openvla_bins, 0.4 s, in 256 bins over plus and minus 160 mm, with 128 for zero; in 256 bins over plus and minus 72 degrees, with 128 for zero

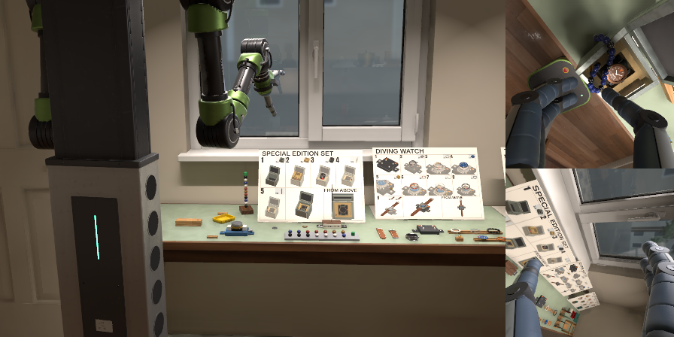R 84 -269 1869, 38 17 91, 14 -98 12, 126, tips 0 -75 146, 12 74 147, -12 74 147. L -446 105 1906, 2 98 21, 71 -16 69, 30, tips 0 24 145, 12 -23 146, -12 -23 146. Base. Camera 656, -2 -98 -21

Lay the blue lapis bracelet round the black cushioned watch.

128 128 128 128 128 128 255 128 128 128 128 128 128 128 128 128 130 137 129 128 128 128 48 128 125 128 128 131 128 128 131 128 128 128 128
